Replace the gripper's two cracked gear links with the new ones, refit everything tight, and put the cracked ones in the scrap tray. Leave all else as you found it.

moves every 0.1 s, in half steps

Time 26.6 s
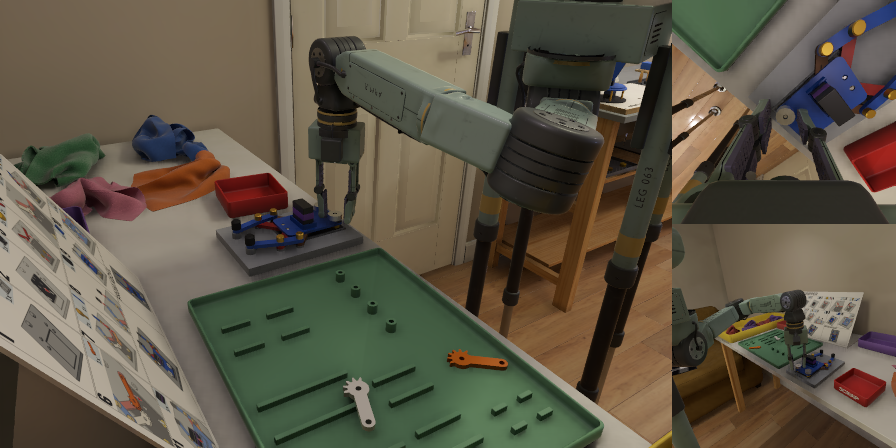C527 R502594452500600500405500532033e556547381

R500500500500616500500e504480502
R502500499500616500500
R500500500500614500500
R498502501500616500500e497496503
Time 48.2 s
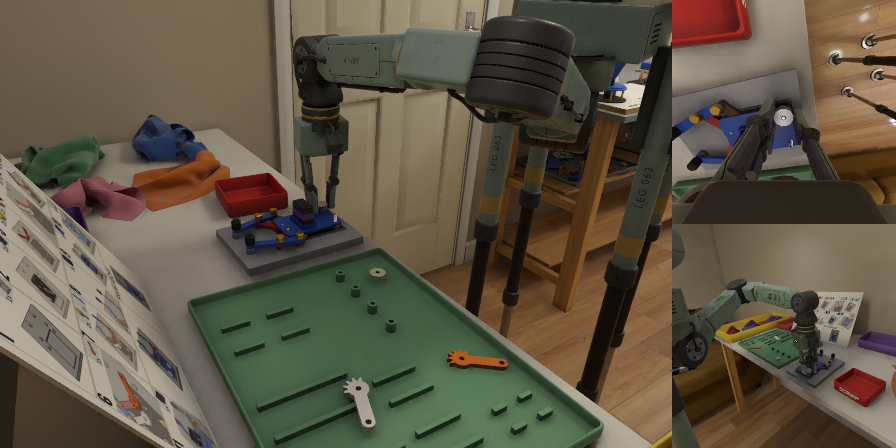C527 R495595463500600500595500531022e549525391

R502500499500594500511e492536491
R500500500500614500500
R500500500498614501500
R500500500498614501500
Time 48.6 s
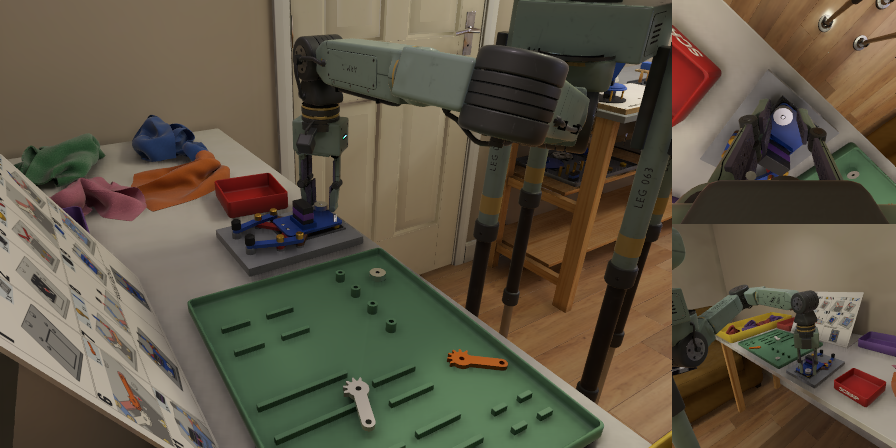C527 R495594463500600500591500459033e548532389

R500500500500616500500e490538495
R499500498500616500500
R499500498500618500500
R500500500500616500500
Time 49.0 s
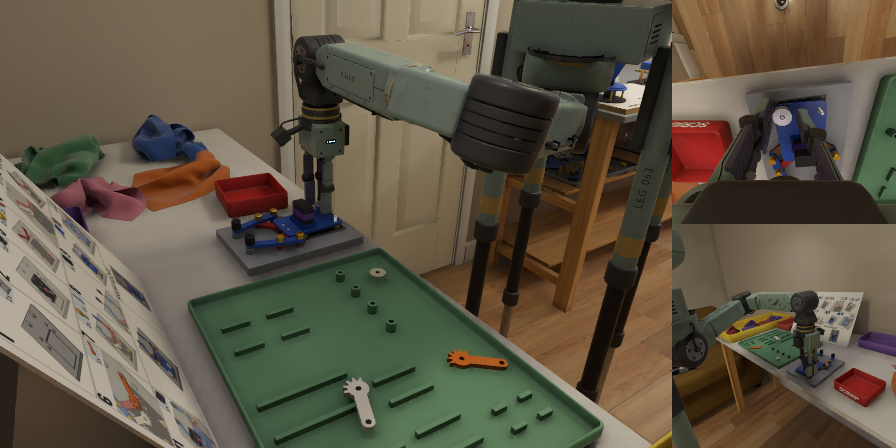C527 R495594462500600500531500405033e546539388

R500502503500616500500
R500502503500618500500e489530502
R501502502500618500500
R500500500498618501500
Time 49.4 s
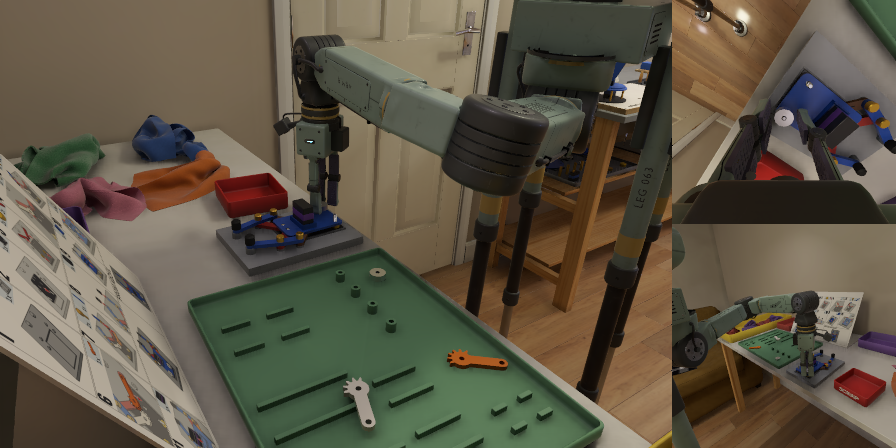C527 R495595463500600500451500413033e545545388

R500500500498618501500
R500500500500614500500e500492503
R500500500500614500500
R500498497500614500500
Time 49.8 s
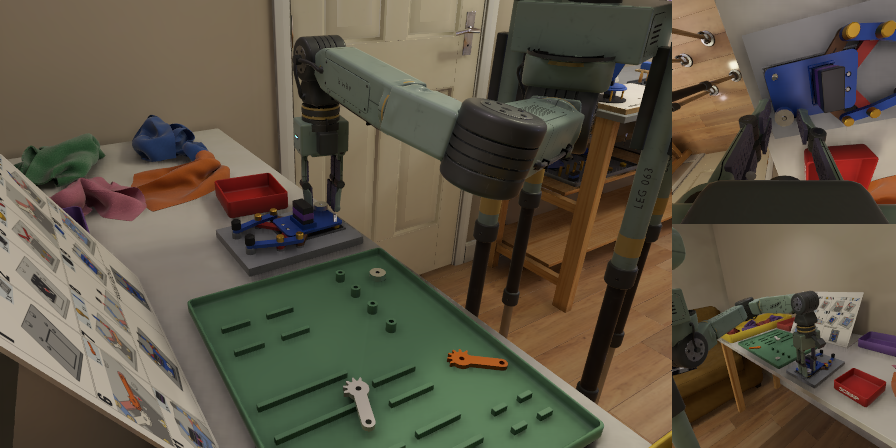C527 R495595463500600500402500479033e544545388

R500498500500616500500e497512500
R500500500500616500500e503486500
R501500502500616500500
R500500500500614500500
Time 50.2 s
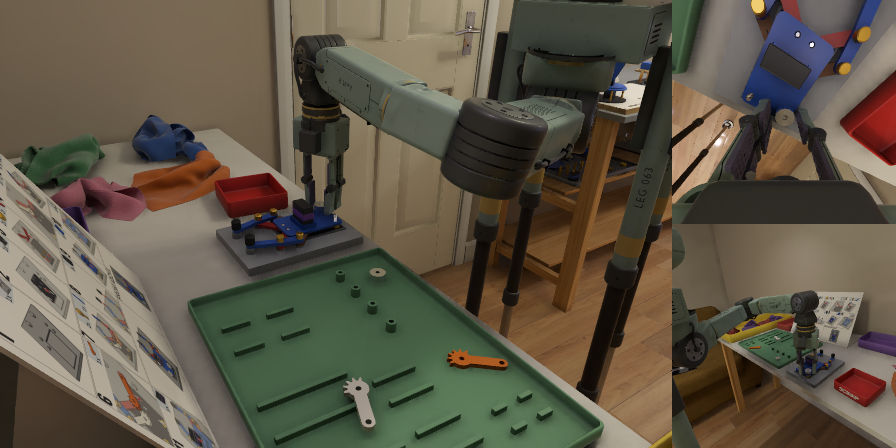C527 R495594463500600500418500557033e545545388

R498500501500618500500e496512501
R498500501500618500500e500486503
R500498500500618500500
R500498497500616500500
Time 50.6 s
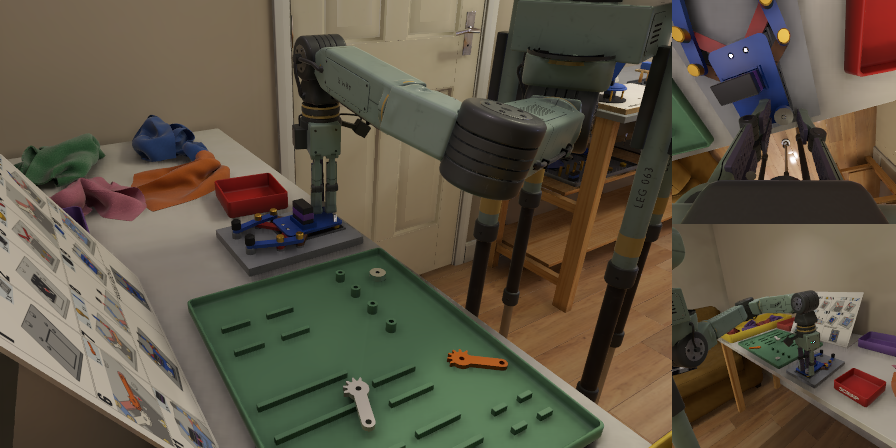C527 R495594463500600500488500599033e544546388

R500500497500616500500
R500500500500614500500
R501500502500608500500
R500500500500570500500
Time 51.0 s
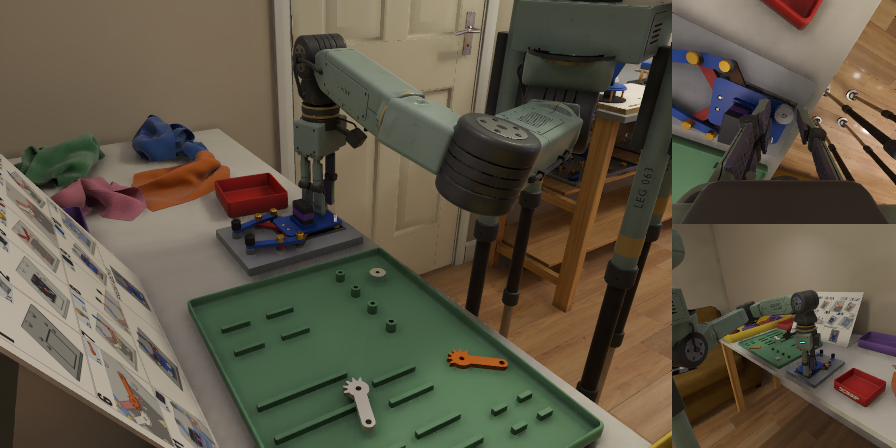C527 R495594463500600501564499576033e543550388

R500500500500520500485
R500500500500458500500
R500502500500412500500
R501502502499388498500
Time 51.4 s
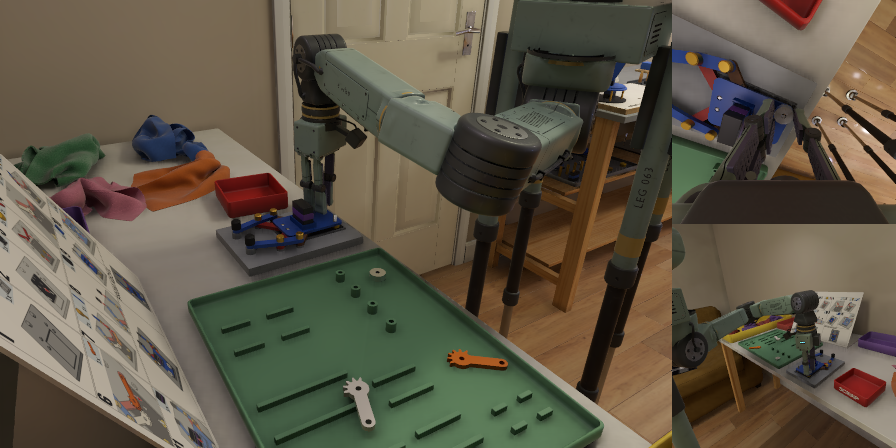C527 R495594463500600501549499587024e544549388

R500500500499382498500
R502500499500382500500
R500500497498384501491
R500500497500382500500
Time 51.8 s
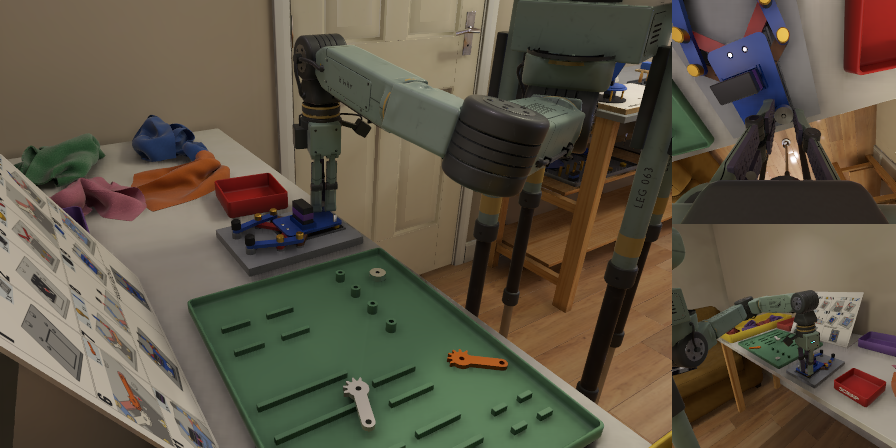C527 R495594463500600501469499595023e545543388

R500500497500380500500
R500500497499384498500
R500502497499384498500
R502500496499382498500e507474502
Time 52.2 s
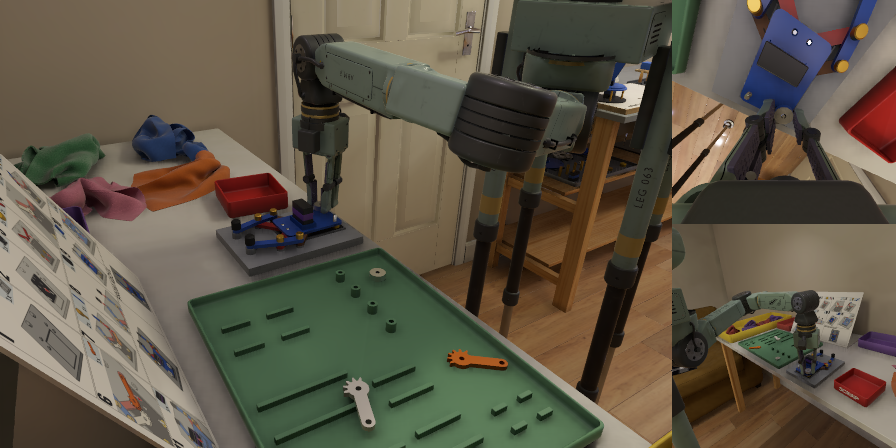C527 R495594463500600501408500540023e546537389

R503500495499382498500
R503502495499384498500
R505502496499382498500
R505500496499382498504
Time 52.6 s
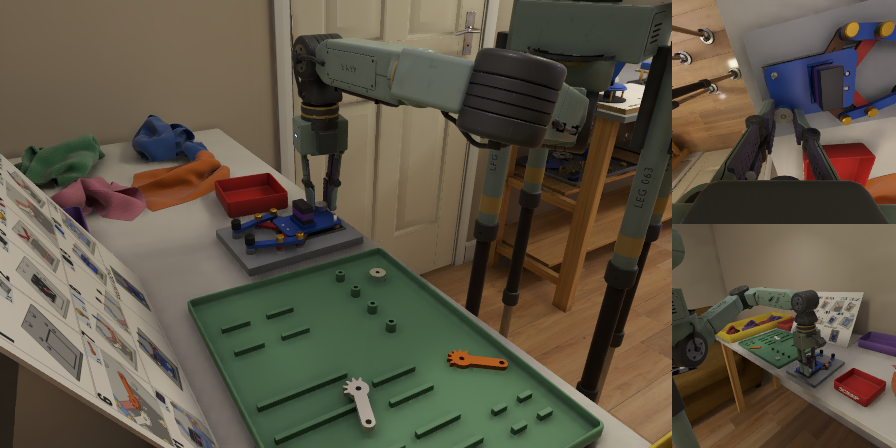C527 R495594463499600501409500458022e548531389

R506500498499386498500e508470506
R506500498499382498500e503494500
R506500498499384498500
R506500498500384497500e500500500
